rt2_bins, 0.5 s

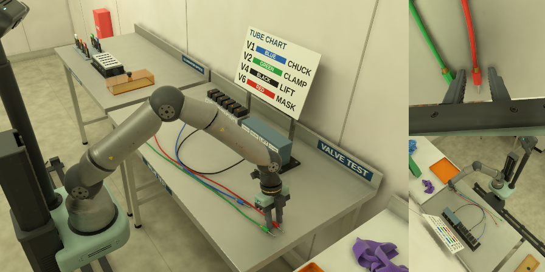R 531 -357 16, 1 -26 -97, 100 1 0, 32. Base. Camera -93 -887 907, 45 69 -57, 83 -55 0

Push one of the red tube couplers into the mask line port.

0 128 128 128 128 128 128 255 128 128 128
